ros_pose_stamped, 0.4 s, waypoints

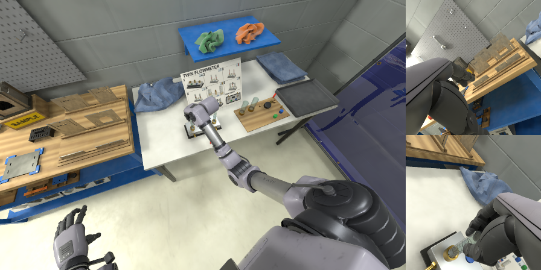R 601 -269 953, 2 1 -100, 98 18 2, 11, tips 15 33 124, 22 59 125, 5 60 125, -12 43 56, -28 41 50. L 433 321 1016, 48 6 -88, -88 8 -47, 96, tips 15 12 123, 26 -105 124, 5 -106 125, -16 -106 122, -40 -102 103. Base. Head -39 62. Camera 210 -40 1614, 36 -29 -88, -63 -78 0
right_pose: {position: {x: 0.6012, y: -0.2690, z: 0.9530}, orientation: {x: 0.639, y: 0.769, z: 0.012, w: 0.003}}
right_gripper: {position: 0.0112}
right_thumb: {thumb_x: 0.0146, thumb_y: 0.0331, thumb_z: 0.1240}
right_index: {index_x: 0.0215, index_y: 0.0591, index_z: 0.1252}
right_middle: {middle_x: 0.0050, middle_y: 0.0595, middle_z: 0.1249}
right_ring: {ring_x: -0.0118, ring_y: 0.0427, ring_z: 0.0555}
right_little: {little_x: -0.0278, little_y: 0.0405, little_z: 0.0504}
left_pose: {position: {x: 0.4332, y: 0.3214, z: 1.0162}, orientation: {x: -0.662, y: 0.707, z: -0.145, w: 0.201}}
left_gripper: {position: 0.0960}
left_thumb: {thumb_x: 0.0150, thumb_y: 0.0120, thumb_z: 0.1231}
left_index: {index_x: 0.0259, index_y: -0.1054, index_z: 0.1244}
left_middle: {middle_x: 0.0050, middle_y: -0.1062, middle_z: 0.1253}
left_ring: {ring_x: -0.0161, ring_y: -0.1063, ring_z: 0.1217}
left_little: {little_x: -0.0397, little_y: -0.1020, little_z: 0.1032}
base: {forward: 0.0000, left: 0.0000, turn_left: 0.000}
head: {pan: -0.679, tilt: 1.084}

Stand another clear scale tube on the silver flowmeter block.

right_pose: {position: {x: 0.6019, y: -0.2683, z: 0.9470}, orientation: {x: 0.639, y: 0.769, z: 0.011, w: 0.004}}
right_gripper: {position: 0.0144}
right_thumb: {thumb_x: 0.0144, thumb_y: 0.0309, thumb_z: 0.1242}
right_index: {index_x: 0.0215, index_y: 0.0601, index_z: 0.1252}
right_middle: {middle_x: 0.0050, middle_y: 0.0605, middle_z: 0.1249}
right_ring: {ring_x: -0.0117, ring_y: 0.0427, ring_z: 0.0554}
right_little: {little_x: -0.0274, little_y: 0.0398, little_z: 0.0509}
left_pose: {position: {x: 0.4334, y: 0.3216, z: 1.0165}, orientation: {x: -0.662, y: 0.707, z: -0.145, w: 0.201}}
base: {forward: 0.0001, left: 0.0001, turn_left: 0.000}
